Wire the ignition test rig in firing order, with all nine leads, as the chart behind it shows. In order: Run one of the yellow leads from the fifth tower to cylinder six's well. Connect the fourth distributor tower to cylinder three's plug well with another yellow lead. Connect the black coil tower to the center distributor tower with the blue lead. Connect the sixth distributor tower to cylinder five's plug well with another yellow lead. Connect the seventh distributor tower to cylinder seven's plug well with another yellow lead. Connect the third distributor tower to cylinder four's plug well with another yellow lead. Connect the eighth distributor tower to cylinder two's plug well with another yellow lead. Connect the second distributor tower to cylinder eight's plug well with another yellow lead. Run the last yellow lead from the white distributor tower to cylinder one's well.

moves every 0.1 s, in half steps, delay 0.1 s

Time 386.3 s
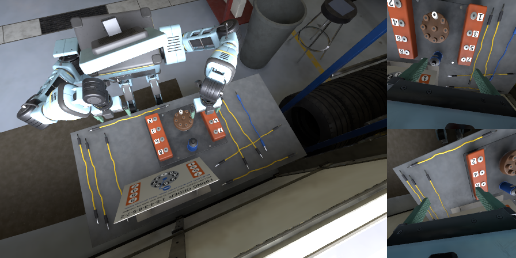C570 R429695330500600500596500527110e361675323 L530700339500600500596500527110e554652412

hold
R500494500 L500494500e492482506
R500480500e499480503 L500478500e481452511
R498468501e499468506 L498466501e475436512
R498470501e499468506 L498470501e478442507
R500486500 L502486499e485464503
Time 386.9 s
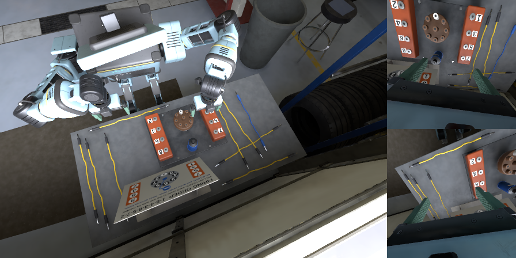C570 R429689330500600500596500527110e361669324 L530694339500600500596500527110e550641414

Le493486500
L502504499
hold
R500498500
R500500500500500500460 L500498500500500500460
